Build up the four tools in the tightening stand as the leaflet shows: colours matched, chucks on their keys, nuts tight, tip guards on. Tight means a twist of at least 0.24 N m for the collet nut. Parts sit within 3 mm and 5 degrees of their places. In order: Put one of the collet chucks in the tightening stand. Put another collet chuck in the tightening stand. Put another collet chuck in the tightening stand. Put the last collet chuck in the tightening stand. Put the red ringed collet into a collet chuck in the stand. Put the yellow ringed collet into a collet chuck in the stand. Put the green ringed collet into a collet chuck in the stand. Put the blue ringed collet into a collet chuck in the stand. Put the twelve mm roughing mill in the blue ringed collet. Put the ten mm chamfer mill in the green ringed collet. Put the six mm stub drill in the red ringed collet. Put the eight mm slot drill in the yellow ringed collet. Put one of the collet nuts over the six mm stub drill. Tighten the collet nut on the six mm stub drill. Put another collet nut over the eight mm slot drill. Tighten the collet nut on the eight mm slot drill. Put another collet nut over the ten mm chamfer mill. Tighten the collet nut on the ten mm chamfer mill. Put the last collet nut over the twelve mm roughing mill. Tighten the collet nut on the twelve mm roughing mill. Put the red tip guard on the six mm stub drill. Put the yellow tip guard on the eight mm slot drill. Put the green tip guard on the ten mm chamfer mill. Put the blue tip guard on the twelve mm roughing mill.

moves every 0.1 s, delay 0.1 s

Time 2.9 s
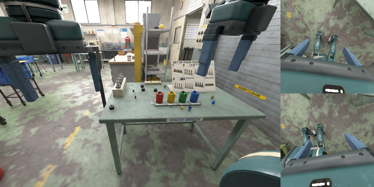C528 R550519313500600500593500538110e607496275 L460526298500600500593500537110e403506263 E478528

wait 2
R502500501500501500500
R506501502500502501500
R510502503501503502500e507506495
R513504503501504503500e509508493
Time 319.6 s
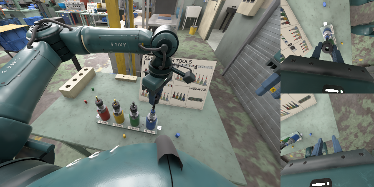C546 R598557303500600499595500469031e632526240 L515577315500600500434500425034e440526323 E512546

hold
L500501500
L499503500499500500500
L499505500
L499505501
L500505500
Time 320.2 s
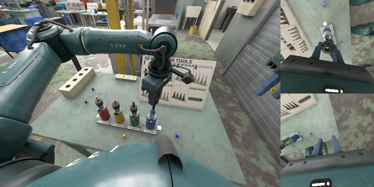C546 R598557303500600499595500469031e632526240 L515578315500600500434500425034e440527323 E512546

L500506500
L500506500
L500506500
L500505500
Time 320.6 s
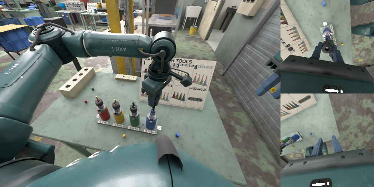C546 R598557303500600499595500469031e632526240 L515581315500600500434500425034e440528323 E512546

L500505500
L500505500
L500506500
L500506499
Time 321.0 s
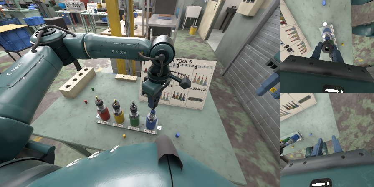C546 R598557303500600499595500469031e632526240 L515583315500600500434500425034e440530323 E512546

L500506499
L500505500
L500505500
L500505500
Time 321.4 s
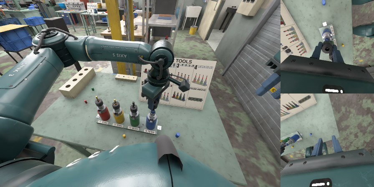C546 R598557303500600499595500469031e632526240 L515586315500600500434500425034e440531323 E512546

L500506500
L500506500
L500506500
L500505500
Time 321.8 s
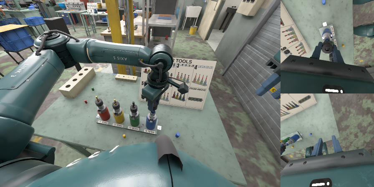C546 R598557303500600499595500469031e632526240 L515589315500600500434500425034e440532324 E512546

L500505500
L500506500
L500506500
L500505500
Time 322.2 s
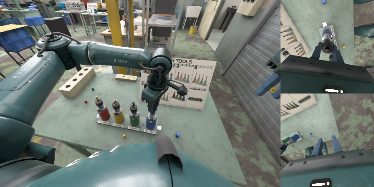C546 R598557303500600499595500469031e632526240 L515591315500600500434500425034e440534324 E512546

L501505500
L501506500
L500506500
L500506500
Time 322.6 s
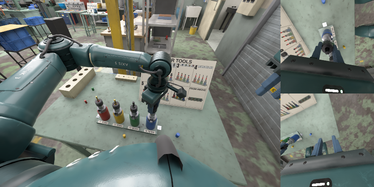C546 R598557303500600499595500469031e632526240 L515593315500600500434500425034e440535324 E512546

L500505500
L500505500
L500506500
L500506500
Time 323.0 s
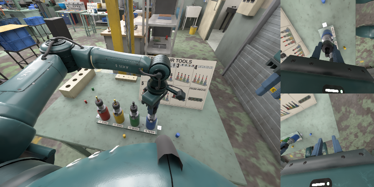C546 R598557303500600499595500469031e632526240 L515596315500600500434500425034e440536324 E512546

L500505500
L500505500
hold
hold
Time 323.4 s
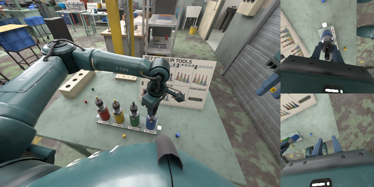C546 R598557303500600500595500469031e632526240 L515598315500600500434500425034e440537324 E512546

hold
L500502500500517500500
L500502500500535500500
L500502500500547500500
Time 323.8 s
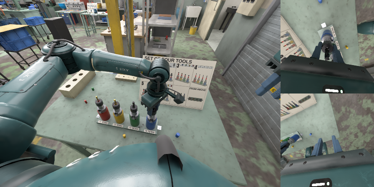C546 R598557303500600500595500469031e632526240 L515598315500600500413500450034e440537324 E512546

L500502500500551500500e500498500
L500502500499553500500
L500502500499554500500
L500501500500554500500
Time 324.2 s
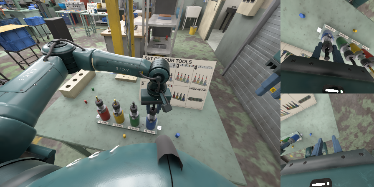C546 R598557303500600500595500469031e632526240 L515598314500600499403500526034e440537324 E512546

L499501500500554500500
L499501500500554500500
L499501500500553500500
L499501500500553500500
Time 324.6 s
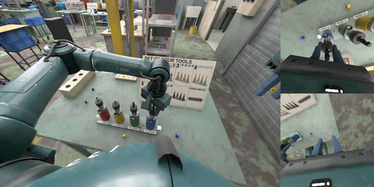C546 R598557303500600499595500469031e632526240 L514598314499600500442500581034e440538324 E512546

L499501500500553500500
L499501500500553500500e499498500
L499501500500553500500e499497500
L499501501499553500500
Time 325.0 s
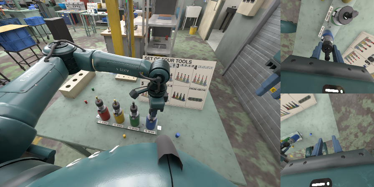C546 R598558303500600500595500469031e632526240 L514599314500600500516500599034e440538324 E512546

L499501501499553500500
L499501501500553500500
L499501501500553500500
L499501501500553500500
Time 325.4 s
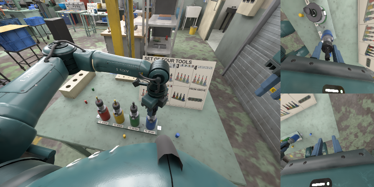C546 R598558303500600500595500469031e632526240 L514599315500600500581500558034e440538324 E512546

L500501501500553500500
L500501501500553500500
L500501501500553500500
L499501501500553500500
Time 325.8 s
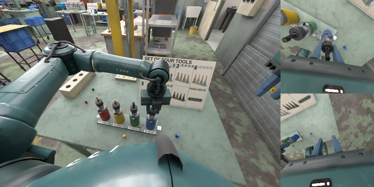C546 R598558303500600500595500469031e632526240 L514599315500600500599500484034e440538324 E512546

L500501501500553500500
L500501500500553500500
L500501500500553500500e500497500
L500501500500549500500
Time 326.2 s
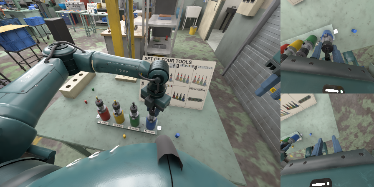C546 R598558303500600500595500469031e632526240 L514599315501600500551500414034e440539324 E512546

L500502500500542500515
L500502500500525500508
L500501500500509500500
hold
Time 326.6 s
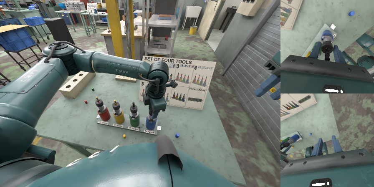C546 R598558303500600499595500469031e632526240 L514600315501600500522500403042e440539324 E512546

L500499500500496500500
L500500500500479500500
L500500500500460500500
L500500500500449500500
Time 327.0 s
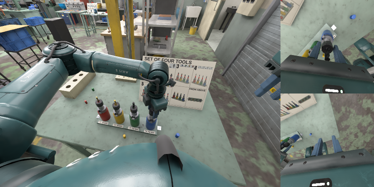C546 R598558303500600499595500469031e632526240 L514600315500600500558500419042e440539324 E512546

L500500500500445500500
Re500500499 L500500500500444500500e501498500
L500500500500443500500e501497500
Re500504502 L500500500500443500500e501498500
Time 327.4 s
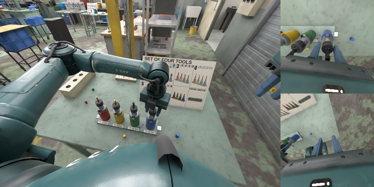C546 R598558303500600500595500469031e632525240 L514599315500600500598500478042e440538324 E512546

L500500500500444500500
L500500500500444500500
L500500500500443500500
L500500500500443500500
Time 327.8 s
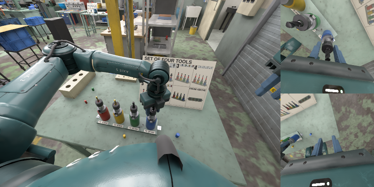C546 R598558303500600500595500469031e632526240 L514599314500600500575500566042e440538324 E512546

L500500500500444500500
L500500500500444500500
L500500500500444500500e500498500
L500500501500444500500e499497500
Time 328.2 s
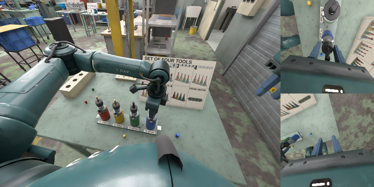C546 R598558303500600500595500469031e632526240 L514599314499600500512500599042e440538324 E512546

L500500500500443500500
L500500500500443500500
L500500500500444500500
L500500500500444500500
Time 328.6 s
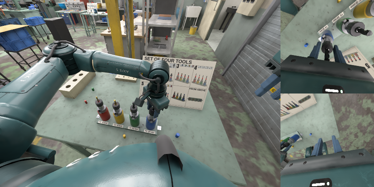C546 R598558303500600499595500469031e632526240 L514599314500600499427500569042e440538324 E512546

L500500500500444500500
L500500500500444500500
L500500500500443500500e499497500
L500500500500443500500
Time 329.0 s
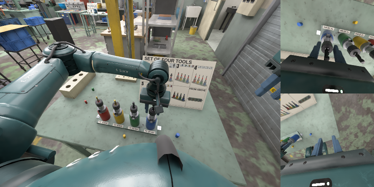C546 R598558303500600500595500469031e632526240 L515599314500600499400500503042e440539324 E512546

L500500500500445501500
L500500499500452501500
L500500499500462500500
L500500500500478500500
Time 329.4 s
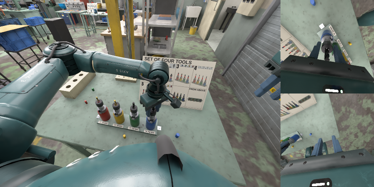C546 R598558303500600499595500469031e632527240 L515600314500600500425500434042e440539324 E512546

L500500500500492500500
hold
L500500500500500500484
hold
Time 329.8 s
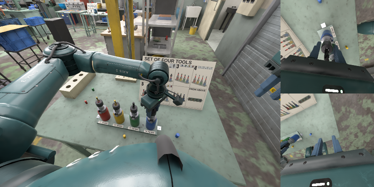C546 R598558303500600499595500469031e632527240 L515600314500600500427500432039e440539324 E512546

hold
hold
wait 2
L500500500500519500500
L499500500500538500500
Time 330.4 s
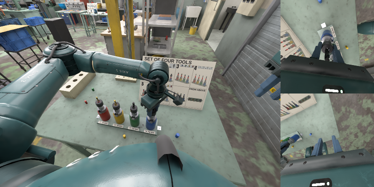C546 R598558303500600500595500469031e632527240 L515600314500600500425500434034e440539324 E512546

L499500500500549500500
L499501500500554500500
L499501500500556500500
L499501500500556500500
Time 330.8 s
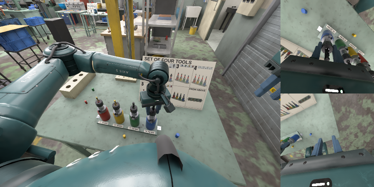C546 R598558303500600500595500469031e632527240 L515600314500600500400500502034e440539324 E512546

L499501500500556500500
L499501500500556500500
Re500500499 L499501500500557500500e500497500
L499500500500557500500
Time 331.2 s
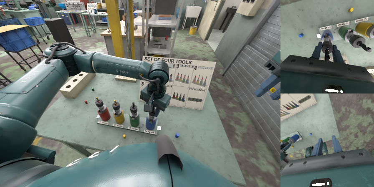C546 R598558303500600500595500469031e632526240 L514599314500600500442500581034e440539324 E512546

L499500500500556500500
L499500500500556500500
L499500500500556500500
L499500500500556500500
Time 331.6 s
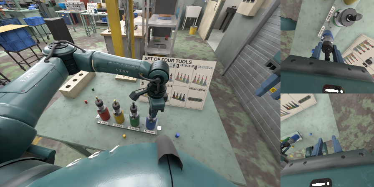C546 R598558303500600499595500469031e632526240 L514599314500600500511500599034e440538324 E512546

L499500500500556501500
L499500500500557501500
L499500501500557500500
L499500501500556500500
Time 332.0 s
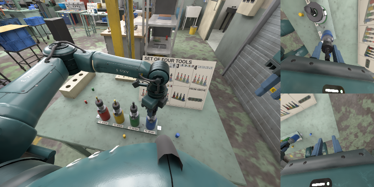C546 R598558303500600499595500469031e632526240 L514599314500600500581500559034e440539324 E512546

L499500500500556501500
L499500500500556501500
L499500501500556500500
L499500501500557500500e499496500
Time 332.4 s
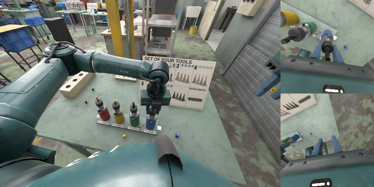C546 R598558303500600500595500469031e632526240 L514599315501600500595500470034e439539324 E512546

L499500500500557501500
L500500500500555501500
L500500500500551500500
L500500500500545500514
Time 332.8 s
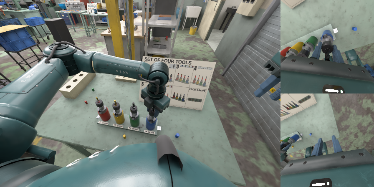C546 R598559303500600499595500469031e632526240 L514600315500600500553500415034e440539324 E512546

L500500500500527500508
L500500500500510500500
hold
L500500500500497500500
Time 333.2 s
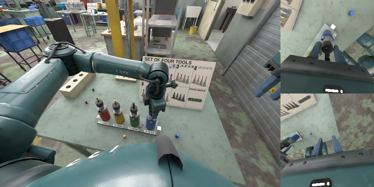C546 R598559303500600499595500469031e632526240 L514600315500600500522500402042e440539324 E512546

L500500500500479500500
L500500500500459500500
L500500500500448500500
L500500500500445500500
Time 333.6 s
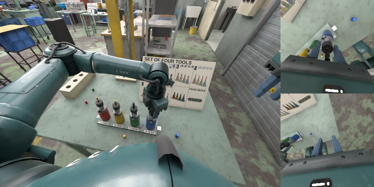C546 R598559303500600500595500469031e632526240 L514600315500600500566500425042e440539324 E512546

Re499500500 L500500500500444500500e501498500
L500500500500444500500e501497500
Re500504502 L500500500500444500500
L500499500500443500500
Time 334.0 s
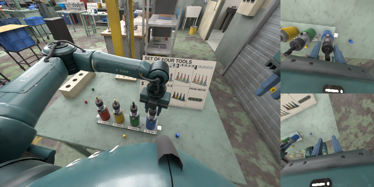C546 R598557303500600500595500469031e632526240 L514599315500600500600500498042e440538324 E512546

L500500500500443500500
L500500500500444500500
L500500500500444500500
L500500501500444500500
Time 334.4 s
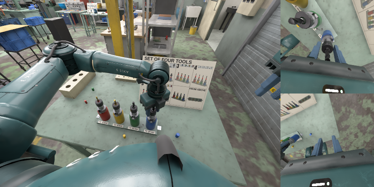C546 R598558303500600500595500469031e632526240 L514599314500600500569500573042e440539324 E512546

L500500501500443500500e499498500
L500501500500443500500e500497500
L500501500500444500500
L500500499500444500500
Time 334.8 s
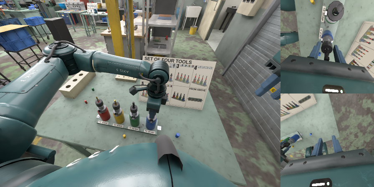C546 R598558303500600500595500469031e632526240 L514600314500600500502500600042e440538324 E512546

L500500500500443500500
L500500500500444500500
L500500500500444500500
L500500500500444500500
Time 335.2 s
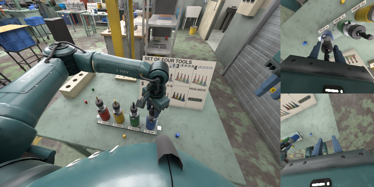C546 R598558303500600499595500469031e632526240 L514600314500600499428500569042e440539324 E512546

L500500500500444500500
L500500500500443501500e500497500
L500500500500443501500e501496500
L501500500500445500500
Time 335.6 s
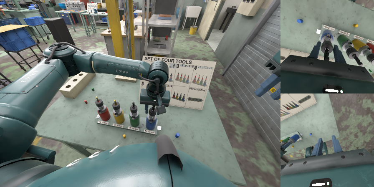C546 R598558303500600500595500469031e632527240 L515600314500600499400500493042e440539324 E512546

L500500500500452500500
L500499500500461500500
L500500500500478500500
L500500500500492500500
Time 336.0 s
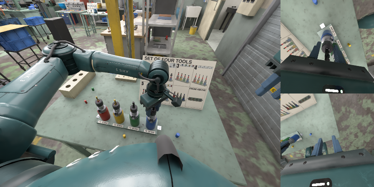C546 R598557303500600500595500469031e632526240 L515599315500600500426500433042e440538324 E512546

hold
L500500500500500500484
hold
L500500500
